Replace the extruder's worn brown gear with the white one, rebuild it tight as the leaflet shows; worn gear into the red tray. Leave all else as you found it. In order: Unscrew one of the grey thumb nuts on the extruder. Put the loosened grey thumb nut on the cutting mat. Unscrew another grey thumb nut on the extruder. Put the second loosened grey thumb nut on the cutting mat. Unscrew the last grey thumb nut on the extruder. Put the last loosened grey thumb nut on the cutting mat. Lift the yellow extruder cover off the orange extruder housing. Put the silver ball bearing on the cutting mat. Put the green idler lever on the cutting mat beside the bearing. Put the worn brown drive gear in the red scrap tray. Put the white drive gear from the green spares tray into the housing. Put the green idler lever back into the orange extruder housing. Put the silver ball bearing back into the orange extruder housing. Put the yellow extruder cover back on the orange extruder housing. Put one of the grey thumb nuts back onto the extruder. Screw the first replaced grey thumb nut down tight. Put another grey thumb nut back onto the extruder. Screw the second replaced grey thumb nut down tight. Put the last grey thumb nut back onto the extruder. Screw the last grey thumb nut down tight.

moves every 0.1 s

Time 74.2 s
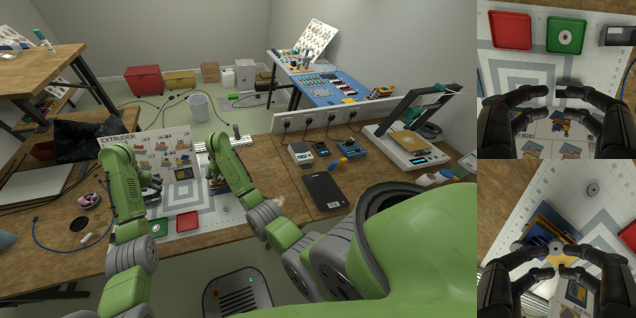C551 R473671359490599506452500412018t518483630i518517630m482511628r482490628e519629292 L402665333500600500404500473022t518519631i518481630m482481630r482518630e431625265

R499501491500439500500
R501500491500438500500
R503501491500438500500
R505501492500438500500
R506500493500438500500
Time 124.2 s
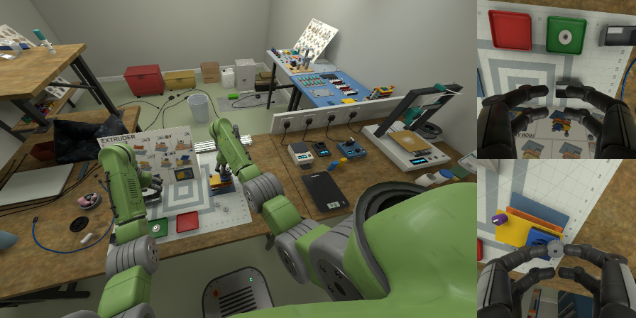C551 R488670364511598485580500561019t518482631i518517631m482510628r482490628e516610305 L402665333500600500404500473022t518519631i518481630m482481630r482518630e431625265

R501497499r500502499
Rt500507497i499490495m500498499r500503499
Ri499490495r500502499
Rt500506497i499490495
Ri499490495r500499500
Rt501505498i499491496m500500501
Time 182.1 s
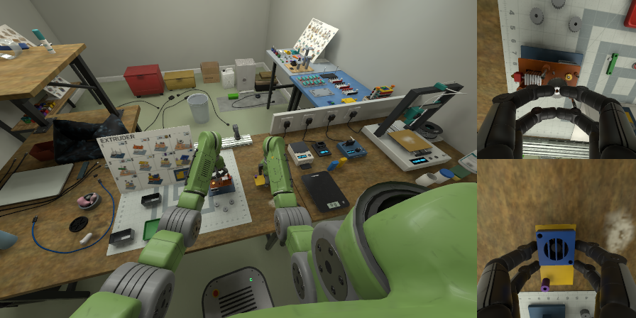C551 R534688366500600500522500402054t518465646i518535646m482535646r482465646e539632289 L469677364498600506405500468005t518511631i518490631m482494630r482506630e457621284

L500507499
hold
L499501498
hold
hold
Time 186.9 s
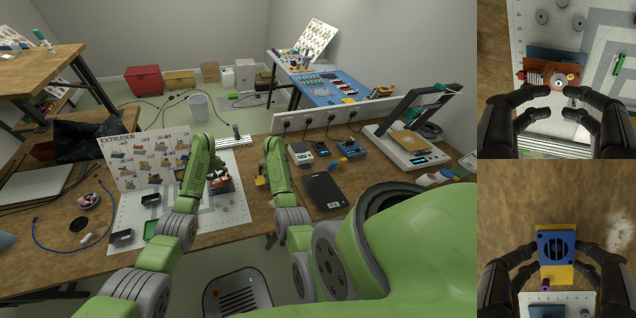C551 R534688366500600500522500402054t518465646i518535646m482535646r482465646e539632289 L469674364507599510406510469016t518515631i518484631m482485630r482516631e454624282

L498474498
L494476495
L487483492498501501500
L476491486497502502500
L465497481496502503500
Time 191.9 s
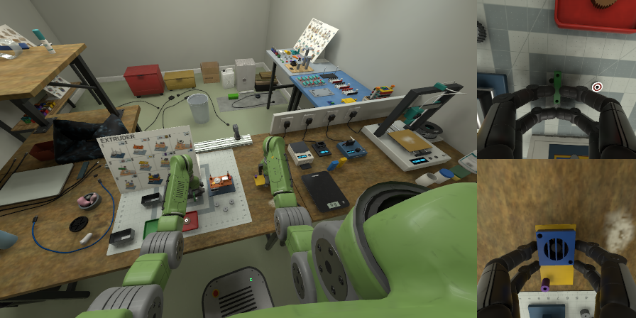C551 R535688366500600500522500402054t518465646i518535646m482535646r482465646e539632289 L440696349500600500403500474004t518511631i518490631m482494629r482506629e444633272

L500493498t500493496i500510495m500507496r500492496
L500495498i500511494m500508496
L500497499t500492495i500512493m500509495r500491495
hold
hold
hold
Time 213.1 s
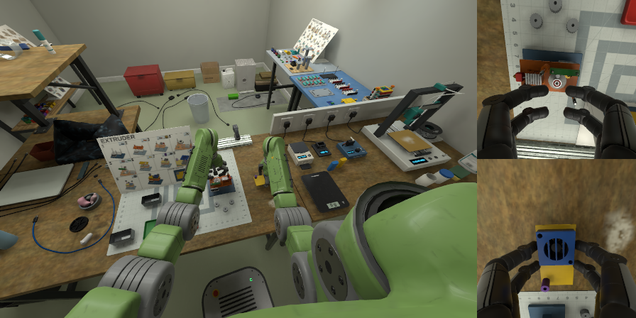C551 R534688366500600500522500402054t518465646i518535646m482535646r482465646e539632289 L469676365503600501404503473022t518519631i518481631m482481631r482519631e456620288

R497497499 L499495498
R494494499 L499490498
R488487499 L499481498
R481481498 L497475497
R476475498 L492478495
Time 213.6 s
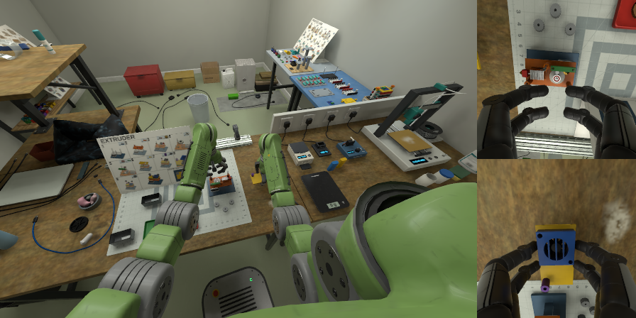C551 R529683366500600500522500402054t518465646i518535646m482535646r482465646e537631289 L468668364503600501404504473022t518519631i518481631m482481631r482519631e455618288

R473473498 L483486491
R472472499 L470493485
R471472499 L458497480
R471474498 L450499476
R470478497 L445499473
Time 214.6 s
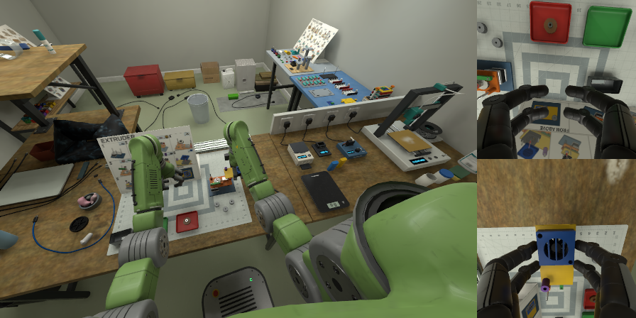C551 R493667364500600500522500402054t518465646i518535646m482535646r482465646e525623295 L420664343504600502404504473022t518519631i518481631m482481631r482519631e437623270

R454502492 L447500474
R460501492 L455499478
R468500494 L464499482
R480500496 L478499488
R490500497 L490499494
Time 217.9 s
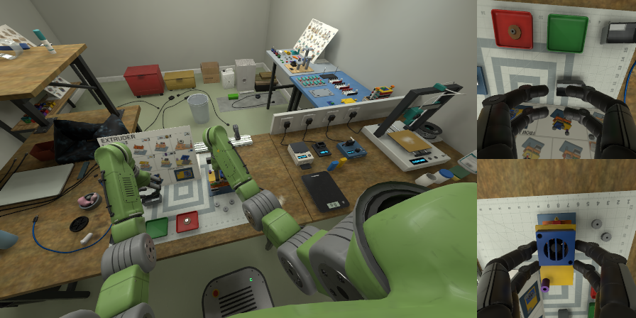C551 R476671362500600500519500402052t518466646i518534646m482534646r482466646e516623297 L401664334504600501404504473022t518519631i518481631m482481631r482519631e429623265

R501501497
R502501498
R503501499
R503500499
R502500500
R501501501
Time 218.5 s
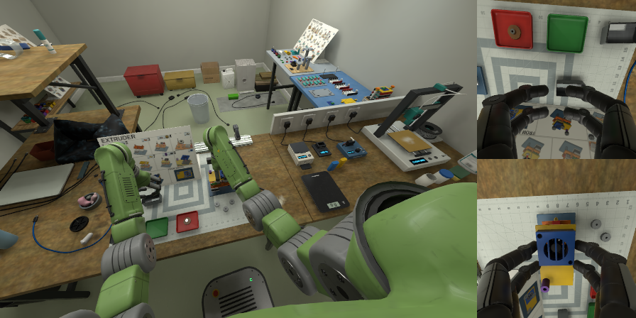C551 R476671362500600500519500402052t518466646i518534646m482534646r482466646e516623297 L401664334504600501404504473022t518519631i518481631m482481631r482519631e430623265

hold
R500500500
R499501499
hold
R500500498500500500500
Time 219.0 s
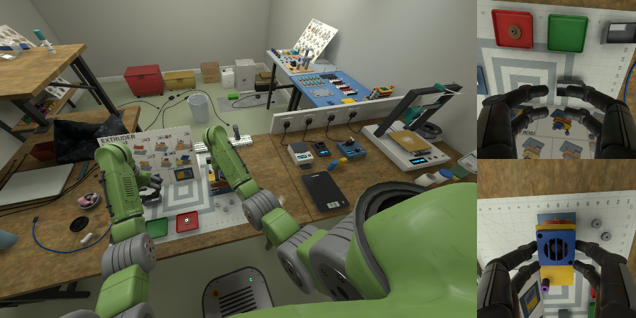C551 R476671362500600500519500402052t518466646i518534646m482534646r482466646e516623297 L401664334503600501404504473022t518519631i518481631m482481631r482519631e429623266

R501501497
R501501498
R502501499
hold
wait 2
R501501498500499500500
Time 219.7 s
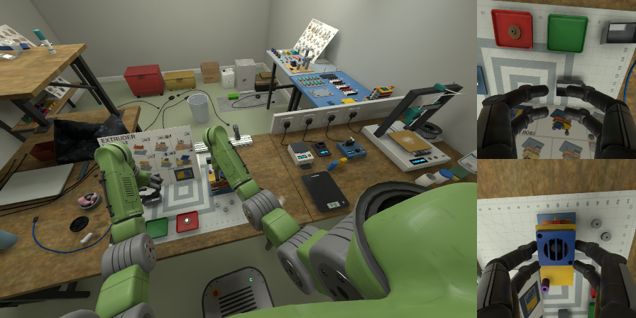C551 R476671362500600500519500402052t518466646i518534646m482534646r482466646e516623297 L401664334504600501404504473022t518519631i518481631m482481631r482519631e430623265

R500500497
R499500498500499500500
R499500500
R500500501500501500500
R502500502500503500500
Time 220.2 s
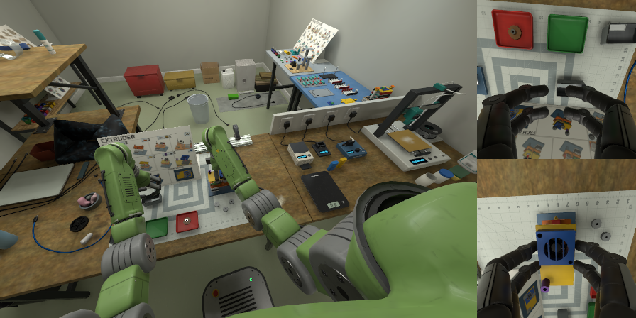C551 R475671362500600500519500402052t518466646i518534646m482534646r482466646e515623297 L401664334503600501404504473022t518519631i518481631m482481631r482519631e429623266

R503500502
R503500502
R504500500501499500500
R504500498501497500500
R503500497
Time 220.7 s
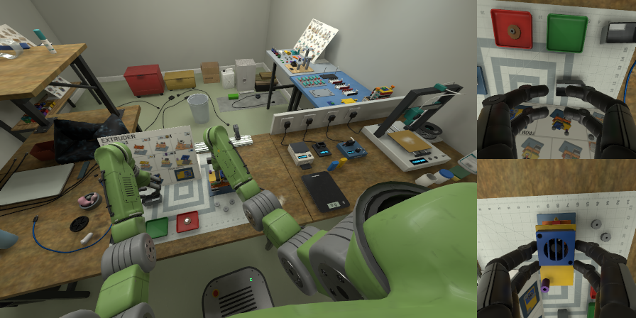C551 R477671361500600500520500402052t518466646i518534646m482534646r482466646e517623297 L401665334504600501404504473022t518519631i518481631m482481631r482519631e430623265

R502500497
R500500498500501500500
R499499499500503500500
R500499500500502500500
R501499501500500500500
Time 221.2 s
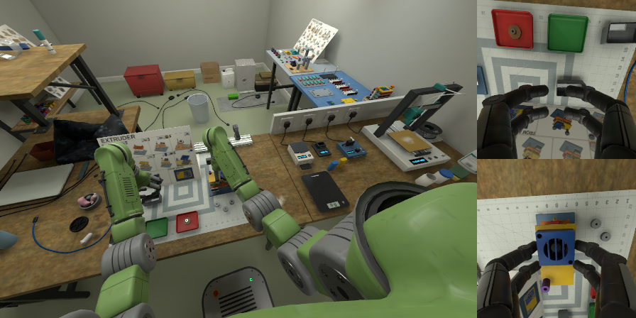C551 R476671361500600500519500402052t518466646i518534646m482534646r482466646e516624296 L401664334503600501404504473022t518519631i518481631m482481631r482519631e429623265

hold
hold
hold
hold
R501502500
R501505500
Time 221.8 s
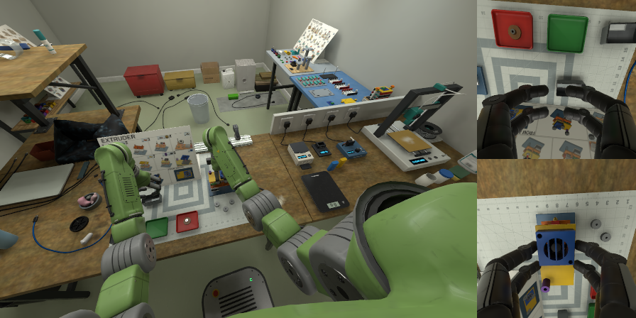C551 R476672361500600500519500402052t518466646i518534646m482534646r482466646e516624297 L401664334504600501404504473022t518519631i518481631m482481631r482519631e429623266

R501506499500501500500
R501505499
R501503499
R501502499500501500500
hold
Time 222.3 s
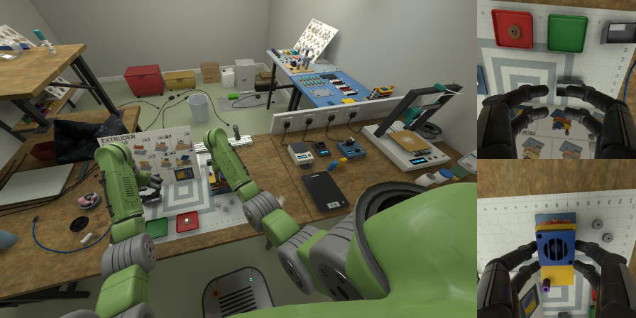C551 R476674361500600500519500402052t518466646i518534646m482534646r482466646e516625297 L401664334504600501404504473022t518519631i518481631m482481631r482519631e429623266

R501502499500501500500
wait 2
R501501499
R501501498
hold
R502501498
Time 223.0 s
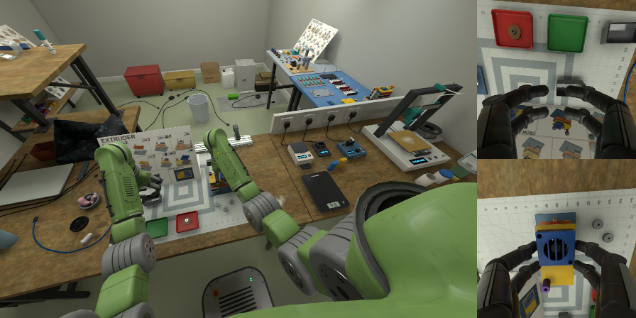C551 R476674361500600500518500402052t518466646i518534646m482534646r482466646e516625296 L401664334504600501404504473022t518519631i518481631m482481631r482519631e429623265

R503501499
hold
R502501500
hold
R501501501
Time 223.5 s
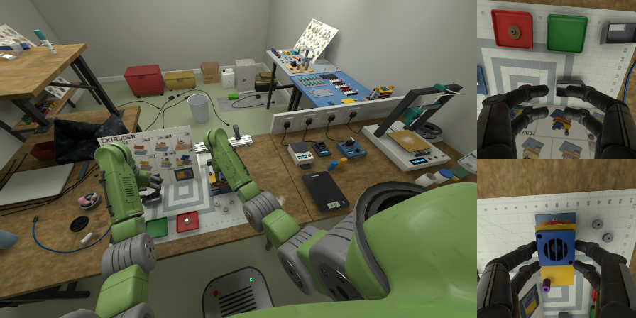C551 R476674362500600500518500402052t518466646i518534646m482535646r482466646e516625297 L401664334504600501404504473022t518519631i518481631m482481631r482519631e430623266

R500501501
R500501500
R500501499
R500501498
R501501498
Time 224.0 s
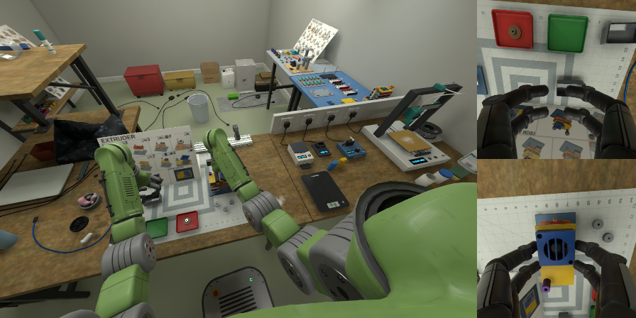C551 R476674361500600500518500402052t518466646i518534646m482535646r482467646e516625296 L401664334503600501404504473022t518519631i518481631m482481631r482519631e429623266

hold
R502501499
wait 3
R501501498
R500501498500499500500
hold
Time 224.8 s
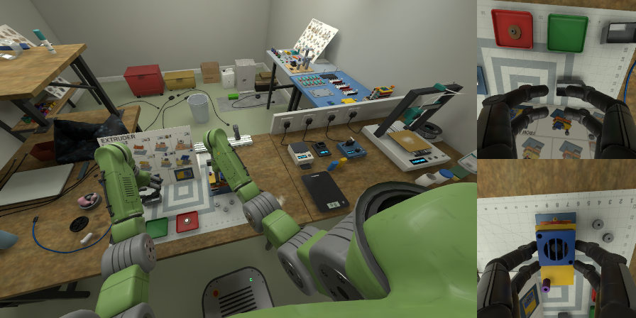C551 R476674361500600501519501402052t518466646i518534646m482535646r482466646e516625296 L401664334503600501404504473022t518519631i518481631m482481631r482519631e429623265

R499501499499500500500
R500501500499502500500
R501501501500503500500
R502500501
R503500501
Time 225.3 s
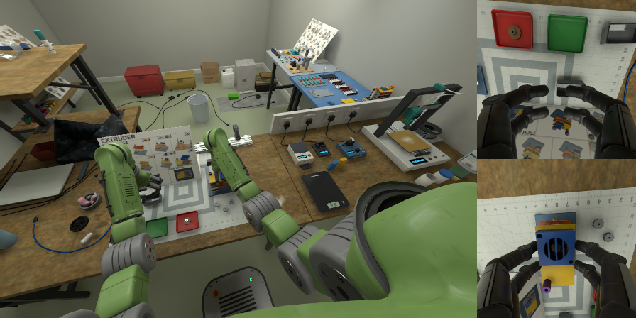C551 R476674362500600500517500402052t518466646i518534646m482535646r482467646e516625297 L401664334504600501404504473022t518519631i518481631m482481631r482519631e429623266

R504500500500500500500
R504500499500499500500
R502500498
R501500497
hold
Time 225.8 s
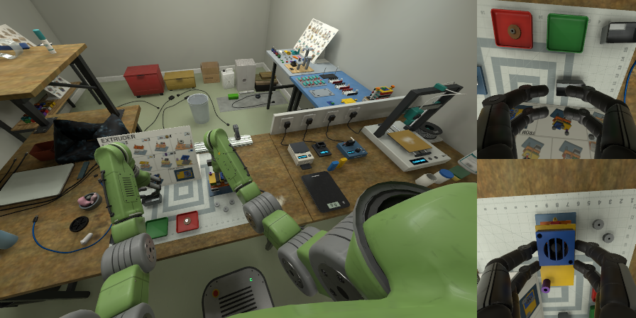C551 R476674361500600500519501402052t518466646i518534646m482535646r482467646e517625296 L401665334504600501404504473022t518519631i518481631m482481631r482519631e430623265

R500500497500502500500
R500500498
R501500499
R501500499499500499500
hold
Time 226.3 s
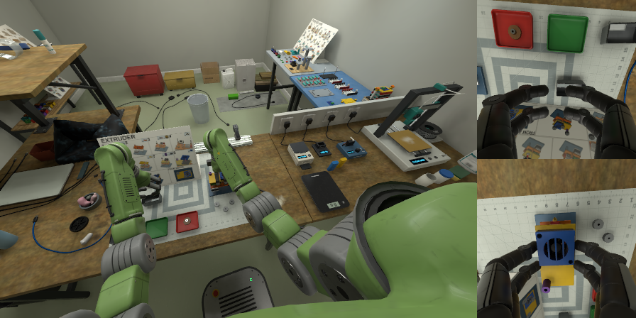C551 R476674361500600500518500402052t518466646i518534646m482535646r482467646e516625296 L401664334503600501404504473022t518519631i518481631m482481631r482519631e430623265

R501501499
hold
hold
R501497499
R501494499
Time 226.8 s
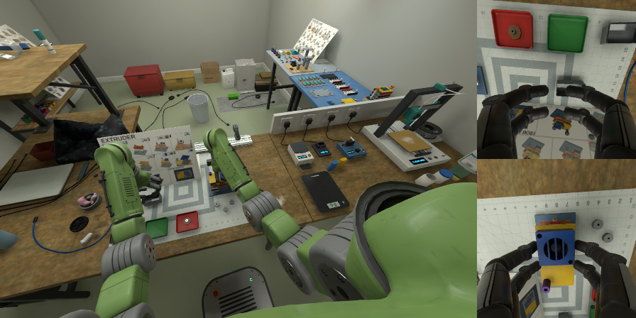C551 R476673361500600500518500402052t518466646i518534646m482535646r482467646e516625296 L401664334504600501404504473022t518519631i518481631m482481631r482519631e430623265

R501489499
R501485499
R501486499
R501490499
R501495499
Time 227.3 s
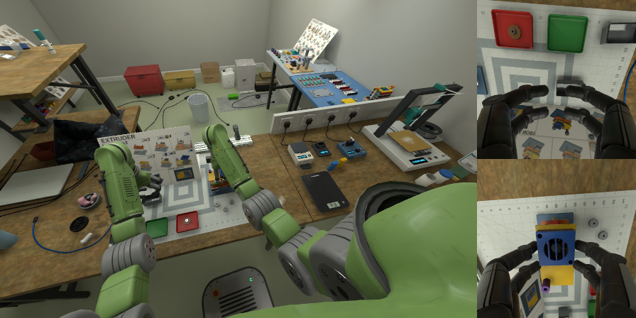C551 R476668361500600500518500402052t518466646i518534646m482534646r482466646e516622297 L401664334503600501404504473022t518519631i518481631m482481631r482519631e429623265

hold
hold
hold
R501498499
hold
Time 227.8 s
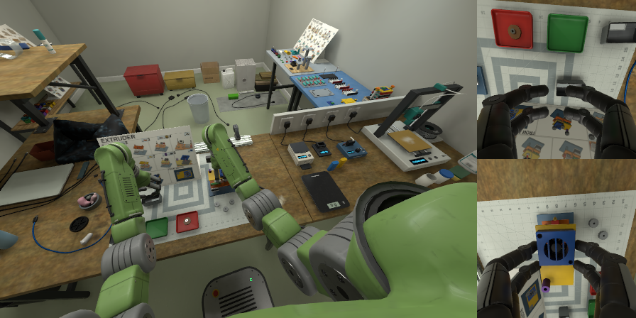C551 R476668361500600500518500402052t518466646i518534646m482534646r482466646e516622297 L401664334504600501404504473022t518519631i518481631m482481631r482519631e430623265

hold
hold
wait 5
R501503499500499500500
R500506499500498500500
R500507499500497500500
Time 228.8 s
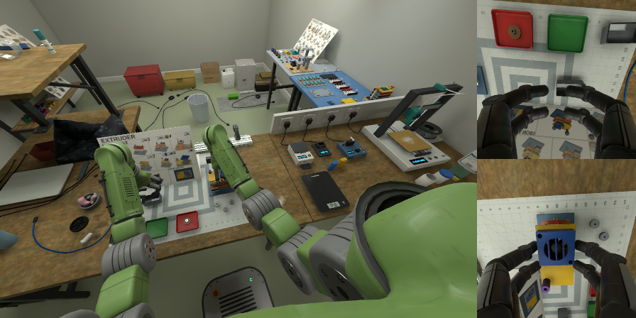C551 R476670361501600500520499402052t518466646i518534646m482534646r482466646e516622297 L401664334504600501404504473022t518519631i518481631m482481631r482519631e430623265

R500507499500497501500
hold
R501501499
R501499499501500500500
hold
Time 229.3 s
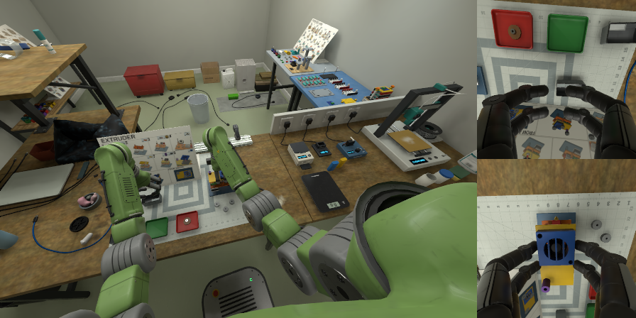C551 R476671361500600500522500402052t518466646i518534646m482534646r482466646e516624296 L401664334504600501404504473022t518519631i518481631m482481631r482519631e430623265

hold
R501502499
R501505499
R501506499
R501505499
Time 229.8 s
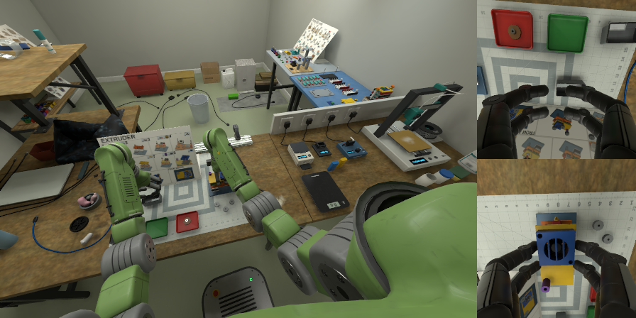C551 R476673361500600500522500402052t518466646i518534646m482534646r482466646e516624296 L401664334504600501404504473022t518519631i518481631m482481631r482519631e430623265

hold
hold
R501502499
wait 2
R501501498
hold
R501501498
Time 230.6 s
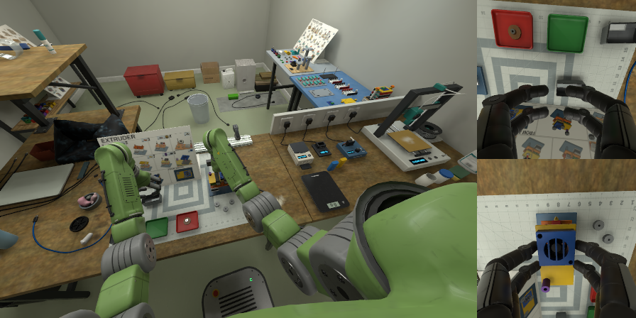C551 R476674361500600501521501402052t518466646i518534646m482534646r482466646e516625296 L401664334504600501404504473022t518519631i518481631m482481631r482519631e429623265

R502501498
hold
R503501499
R502500500
R501499501
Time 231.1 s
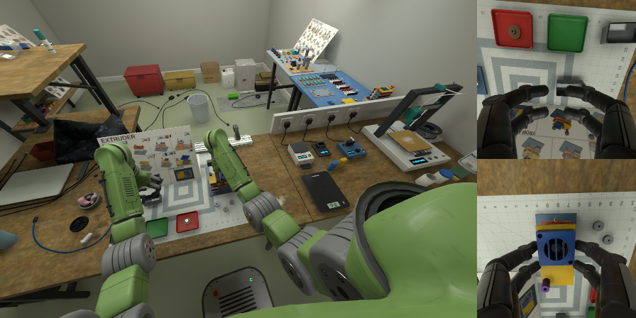C551 R476674361500600500522500402052t518466646i518534646m482534646r482466646e517625296 L401664334504600501404504473022t518519631i518481631m482481631r482519631e430623265

R500499500
R499499500
R499499499
hold
R500499498
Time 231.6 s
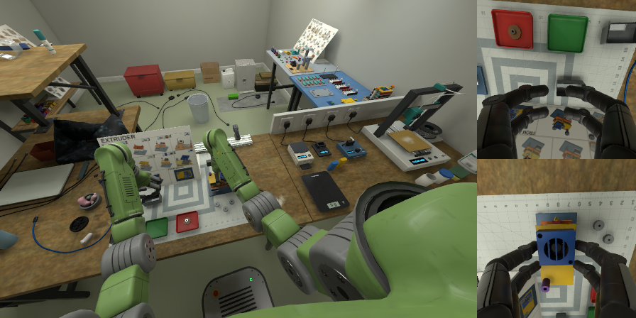C551 R476674361500600500521500402052t518466646i518534646m482534646r482466646e516625296 L401664334503600501404504473022t518519631i518481631m482481631r482519631e429623265

hold
R501499498
R501499499
hold
R501500499
hold
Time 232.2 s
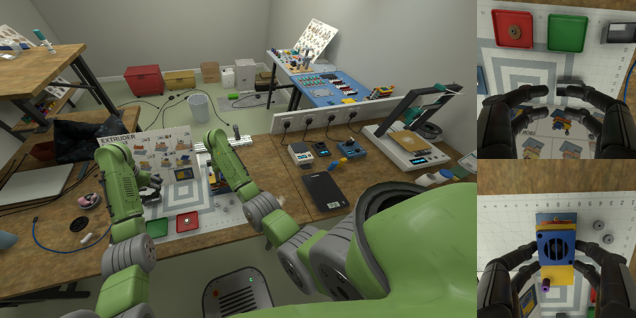C551 R476674361500600500522500402052t518466646i518534646m482534646r482466646e516625296 L401664334504600501404504473022t518519631i518481631m482481631r482519631e430623265

hold
hold
R501501499
R501503499
R501505499
R501506499
